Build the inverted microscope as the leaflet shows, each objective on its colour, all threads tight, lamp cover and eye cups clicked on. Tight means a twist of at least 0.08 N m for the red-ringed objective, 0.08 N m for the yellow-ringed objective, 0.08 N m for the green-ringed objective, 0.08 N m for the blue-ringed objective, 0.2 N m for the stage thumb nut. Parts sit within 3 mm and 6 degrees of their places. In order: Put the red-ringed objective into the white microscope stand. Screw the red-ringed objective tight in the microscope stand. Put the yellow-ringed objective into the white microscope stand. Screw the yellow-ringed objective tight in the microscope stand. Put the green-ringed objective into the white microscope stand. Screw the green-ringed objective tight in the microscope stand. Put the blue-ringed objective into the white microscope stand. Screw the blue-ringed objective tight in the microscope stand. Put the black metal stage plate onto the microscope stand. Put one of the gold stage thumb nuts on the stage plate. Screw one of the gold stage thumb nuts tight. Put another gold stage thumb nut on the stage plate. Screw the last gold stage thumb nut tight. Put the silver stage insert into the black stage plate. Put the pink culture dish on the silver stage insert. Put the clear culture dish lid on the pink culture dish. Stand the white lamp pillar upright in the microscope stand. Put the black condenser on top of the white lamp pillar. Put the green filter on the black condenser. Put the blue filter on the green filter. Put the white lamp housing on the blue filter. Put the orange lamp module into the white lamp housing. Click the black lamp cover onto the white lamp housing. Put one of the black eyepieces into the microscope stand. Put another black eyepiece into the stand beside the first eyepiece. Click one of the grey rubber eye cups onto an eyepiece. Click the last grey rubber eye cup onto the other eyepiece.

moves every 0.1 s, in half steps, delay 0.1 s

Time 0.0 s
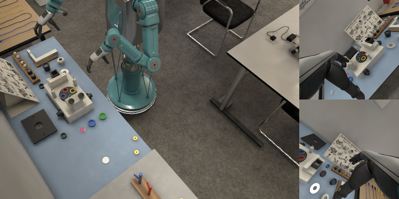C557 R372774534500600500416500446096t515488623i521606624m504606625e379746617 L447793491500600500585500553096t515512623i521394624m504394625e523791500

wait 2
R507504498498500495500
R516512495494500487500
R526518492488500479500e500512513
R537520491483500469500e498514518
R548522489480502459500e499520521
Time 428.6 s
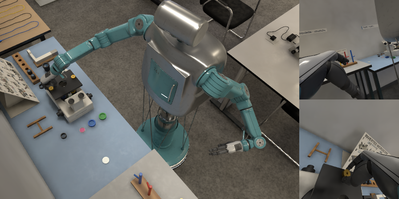C557 R376822469499600500403499475012t514527625i515565627m506545569e454772526 L614829386428567514563556555096t515512623i521394624m504394625e639778443

Rt498497500i503503500
Rt492500500i509501500
Rt487504500i513496500
Rt486508500i513493500
Rt492508500i508492500
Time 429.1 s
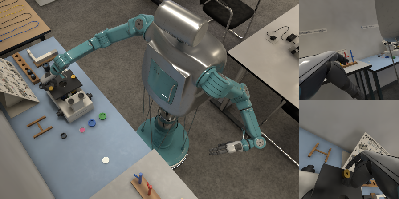C557 R376822469499600500403499475013t505526625i526565626m506545569e454772526 L614829386428567514563556555096t515512623i521394624m504394625e639778443

Rt499509500i500492499
Rt505509499i495491498
Rt507509499i494491498
Rt508505500i496494499
Ri496495499
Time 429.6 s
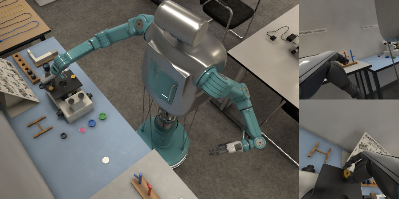C557 R376822469499600500403499475002t501534625i528558626m506545569e454772526 L614829386428567514563556555096t515512623i521394624m504394625e639778443

Rt509504499i496495498
Rt509504499i494496498
R500502500t511505498i494496497
Rt511506498i493495497
Rt511507498i494494497
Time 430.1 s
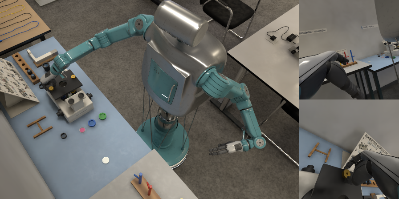C557 R376822469499600500403499475008t506530625i522562626m506545569e454772526 L614829386428567514563556555096t515512623i521394624m504394625e639778443

Rt510508498i495493498
hold
Rt504499500i498501500
Rt502496500i499504500
Rt500496500i501504500
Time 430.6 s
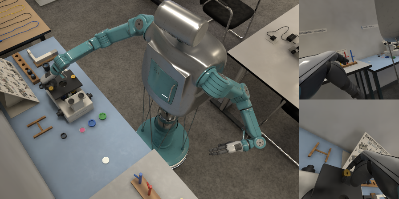C557 R376822469499600500403499475012t514527625i515565626m506545569e454772526 L614829386428567514563556555096t515512623i521394624m504394625e639778443

Rt495498500i506502500
Rt488502500i511498500
Rt485506500i513494500
Rt489508500i510492500
Rt497509499i504492499
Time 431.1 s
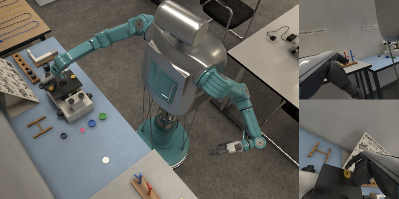C557 R376822469499600500403499475012t502527625i528564626m506545569e454772526 L614829386428567514563556555096t515512623i521394624m504394625e639778443

Rt504510499i498491498
Rt507510499i495491498
Rt507506500i495494499
Rt507505500
Rt508505499i495495498
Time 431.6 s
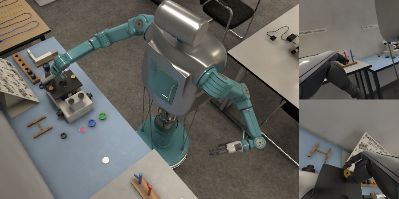C557 R376822469499600500403499475003t501533625i528558626m506545569e454772526 L614829386428567514563556555096t515512623i521394624m504394625e639778443

Rt509504499i495496498
Rt510505499i494496498
Rt511505499i494495498
Rt511506498i494494497
Rt511507498i495493497
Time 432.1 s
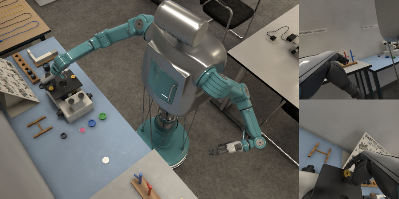C557 R376822469499600500403499475009t507529625i521562627m506545569e454772526 L614829386428567514563556555096t515512623i521394624m504394625e639778443

Ri496492498
Rt505500500i497500500
Rt503497500i499503500
Ri500504499
Rt497498499i504503499
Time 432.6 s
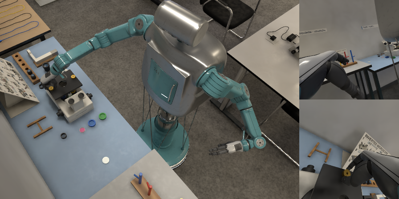C557 R376822469499600500403499475014t515526625i515566626m506545569e454772526 L614829386428567514563556555096t515512623i521394624m504394625e639778443

Rt490501500i509500500
Rt485504500i513495500
Rt486507500i512493500
Rt493508500i506492500
Rt501509499i499492499
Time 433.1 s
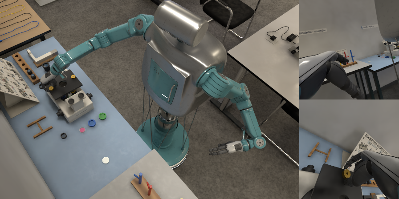C557 R376822469499600500403499475009t500529625i530562626m506545569e454772526 L614829386428567514563556555096t515512623i521394624m504394625e639778443

Rt506510499i495491498
Rt508506500
Rt508505500i496494499
Ri496495498
Rt509504499i495495498
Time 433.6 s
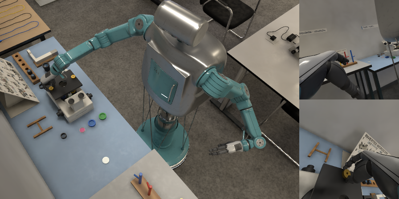C557 R376822469499600500403499475003t502533625i527559626m506545569e454772526 L614829386428567514563556555096t515512623i521394624m504394625e639778443

Rt510504499i494496498
Rt511505499i494495498
Rt511506498i494495497
Rt511507498i495494498
Rt510508498i495493498
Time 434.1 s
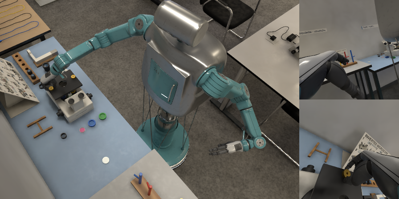C557 R376823469499600500403499475010t509529625i519563626m506545569e454772526 L614829386428567514563556555096t515512623i521394624m504394625e639778443

Rt506500500i496500500
Rt504498500i498502500
Rt501496499i499504499
Rt499497499i502503499
Rt493499500i507501500
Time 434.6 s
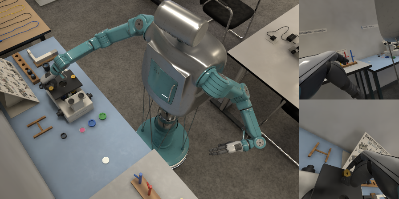C557 R376822469499600500403499475016t515525624i515567626m506545569e454772526 L614829386428567514563556555096t515512623i521394624m504394625e639778443

Rt487503500i512497500
Rt485507500i513493500
Rt490508500i509492500
Rt498509500i502492500
Rt505509500i497491499
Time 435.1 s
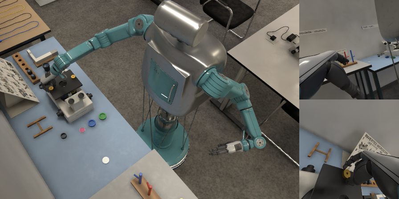C557 R376822469499600500403499475005t499532625i530560626m506545569e454772526 L614829386428567514563556555096t515512623i521394624m504394625e639778443

Rt507509499i494491498
Rt508506500i496494498
Rt508505499i496495498
Rt509504499i496495498
Rt509504499i494496498
Rt510504499i493496498
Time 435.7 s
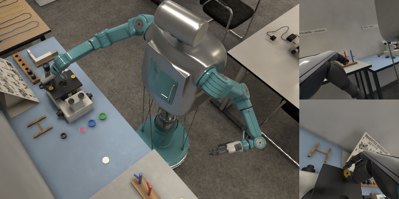C557 R376822469499600500403499475004t503532625i526559626m506545569e454772526 L614829386428567514563556555096t515512623i521394624m504394625e639778443

Rt511505499i493495498
Rt511507498i494494497
Rt510508498i495493497
Rt509509498
Rt504500500i498501500
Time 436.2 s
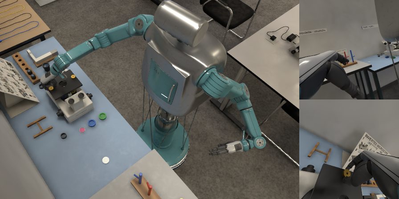C557 R376823469499600500403499475011t512528625i516564626m506545569e454772526 L614829386428567514563556555096t515512623i521394624m504394625e639778443

Rt502497500i499503500
Rt500496500i500504500
Rt496498500i505502500
Rt490501500i511499500
Rt486506500i514495500
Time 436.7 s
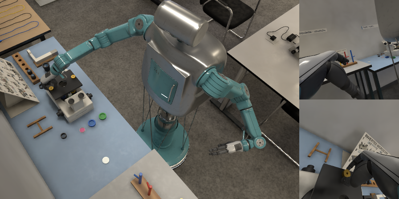C557 R376822469499600500403499475016t512525625i518567626m506545569e454772526 L614829386428567514563556555096t515512623i521394624m504394625e639778443

Rt487507500i511493500
Rt495508499i505492499
Rt502509499i498491499
Rt507510499i495491498
Rt508506500
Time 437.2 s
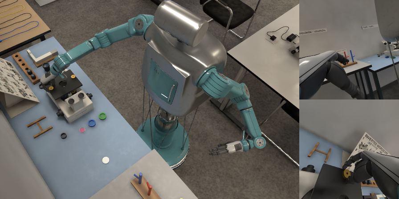C557 R376822469499600500403499475002t500534625i529558626m506545569e454772526 L614829386428567514563556555096t515512623i521394624m504394625e639778443

Ri496495498
Rt508505499i496495498
Rt509504499i495496498
Rt510504499i494496498
Rt511505499i493495498
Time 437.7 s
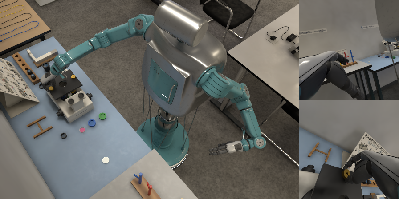C557 R376822469499600500403499475005t503532625i526560626m506545569e454772526 L614829386428567514563556555096t515512623i521394624m504394625e639778443

Rt511506498i493494498
Rt511507498i494493498
hold
Rt505501499i497500499
Rt503498499i499503499
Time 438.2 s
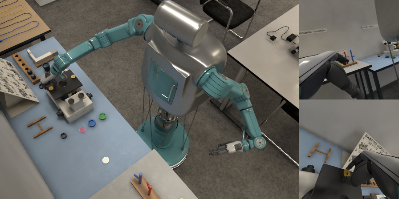C557 R376822469499600500403499475011t513528625i516564626m506545569e454772526 L614829386428567514563556555096t515512623i521394624m504394625e639778443

Rt501497500i499504500
Rt498497500i503503500
R500500500t492500500i508500500
Rt487504500i513496500
Rt486507500i513493500
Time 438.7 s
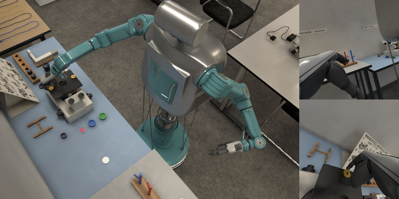C557 R376822469499600500403499475016t512525625i518567626m506545569e454772526 L614829386428567514563556555096t515512623i521394624m504394625e639778443

Rt492508500i508493500
Rt499509500i500492499
Rt505509499i495491498
Rt507509499i495491498
Rt508505500i496494499
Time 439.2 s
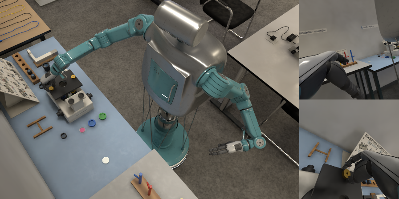C557 R376823469499600500403499475002t501534625i528558626m506545569e454772526 L614829386428567514563556555096t515512623i521394624m504394625e639778443

Ri496495498
Rt508504499i495495498
Rt509504499i494496498
Rt511505499i494496498
Rt512506498i494495497
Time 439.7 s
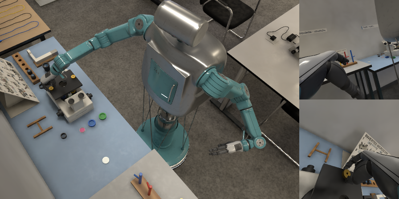C557 R376822469499600500403499475006t504531625i524560626m506545569e454772526 L614829386428567514563556555096t515512623i521394624m504394625e639778443

Rt511507498i494494497
Rt510508498i495493498
hold
Rt504499500i498501500
Rt502496500i499504500
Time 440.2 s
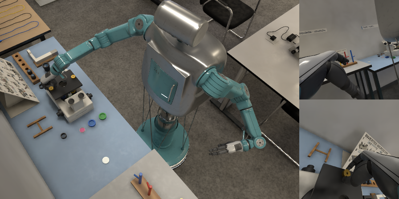C557 R376823469499600500403499475011t514528625i516564626m506545569e454772526 L614829386428567514563556555096t515512623i521394624m504394625e639778443

Rt500496499i501504499
Rt494498499i506502499
Rt488502500i511498500
Rt485506500i513494500
Rt489508500i510492500
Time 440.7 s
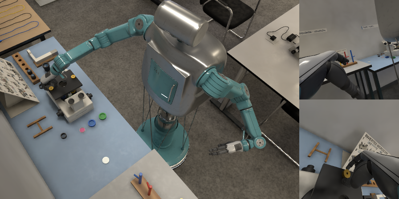C557 R376822469499600500403499475015t507525625i523567626m506545569e454772526 L614829386428567514563556555096t515512623i521394624m504394625e639778443

Rt497509500i504492500
Rt504509500i498492499
Rt507509499i495491498
Rt507506500
Rt508505499i496495498
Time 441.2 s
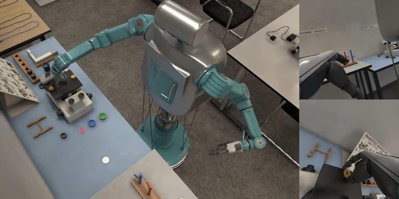C557 R376823469499600500403499475002t501534625i528558626m506545569e454772526 L614829386428567514563556555096t515512623i521394624m504394625e639778443

Ri495495498
Rt509504499i494496498
Rt510505499i494496498
Rt511505499i494495498
Rt511506498i494494498
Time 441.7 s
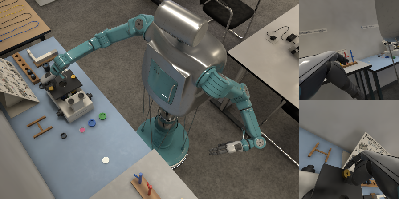C557 R376823469499600500403499475008t506530625i522562626m506545569e454772526 L614829386428567514563556555096t515512623i521394624m504394625e639778443

Rt511507498i495493498
Ri496492498
Rt505500500i497500500
Rt502497500i498503500
Ri499504499
